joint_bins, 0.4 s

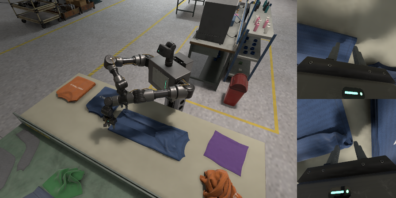R joints 104 15 -116 113 -64 4 -17, 455 -118 872, 0 0 -100, 40 -92 0, 45. L joints 95 -20 -141 34 -58 45 6, 649 -2 861, 0 0 -100, 51 -86 0, 41. Torso joints 697. Base. Camera 854 812 2016, -41 -56 -72, -81 58 2

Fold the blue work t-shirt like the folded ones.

126 125 127 124 129 128 111 103 124 122 114 116 135 142 129 118 128 128 128 128
